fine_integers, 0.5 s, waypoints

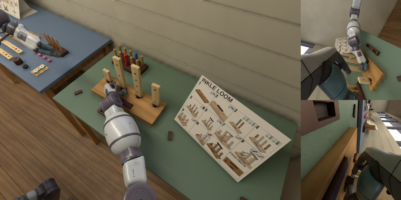R 830 194 832, 83 22 -52, -26 97 1, 20, tips 24 29 133, 25 86 135, 9 55 89. L 613 429 1080, 58 0 -82, -14 98 -10, 37, tips 21 -19 153, 21 -97 155, 9 -54 93. Base. Camera 545 -456 1637, 36 46 -81, 76 -65 -3
83030,19439,83167,-2688,21033,1645,2019,2413,2946,13319,2531,8550,13482,895,5459,8876,61277,42889,107972,-2215,25154,-671,3651,2116,-1887,15339,2142,-9729,15476,855,-5426,9284,0,0,0

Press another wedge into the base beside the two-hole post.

77105,24077,85953,-1927,23626,1425,2498,2432,2660,13264,2436,8906,13480,895,5437,9274,61215,42843,107938,-2214,25152,-663,3651,2118,-1896,15340,2139,-9720,15478,857,-5446,9251,-12,22,0
